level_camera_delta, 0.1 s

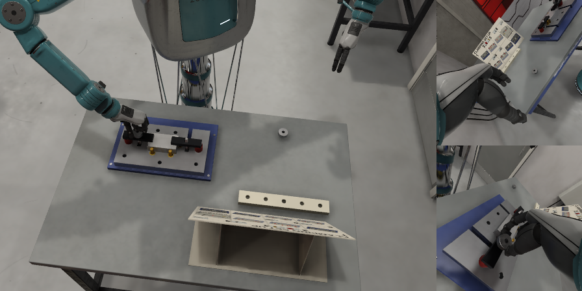R -232 1072 744, 0 100 0, 100 0 -4, 9, tips -1 30 125, 30 63 126, 7 45 71. L 448 921 956, 1 100 0, 41 0 91, 83, tips 15 2 125, 21 -95 126, 4 -96 125. Base. Camera 1180, 3 84 54, 100 -4 0

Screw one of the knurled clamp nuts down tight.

R500501500500500500491t512504498i491496498m500500500 L500500500500500500499t500500500m500500500 B500500500
